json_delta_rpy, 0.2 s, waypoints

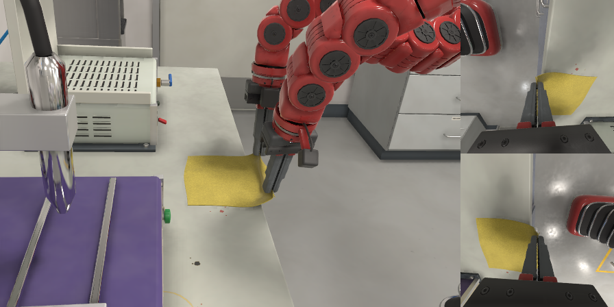R 611 -145 35, 4 15 -99, -100 4 -3, 2. L 616 -14 35, 6 -27 -96, 99 16 2, 2. Camera 816 655 483, -15 -86 -49, -99 13 8

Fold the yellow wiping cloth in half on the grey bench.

{"right": {"position": {"x": 24.0, "y": -1.9, "z": 28.5}, "rotation": {"roll": -0.1, "pitch": -0.1, "yaw": -0.7}, "grip": 0.00}, "left": {"position": {"x": 8.0, "y": -0.6, "z": 16.8}, "rotation": {"roll": -0.2, "pitch": -0.7, "yaw": -10.2}, "grip": 0.00}}
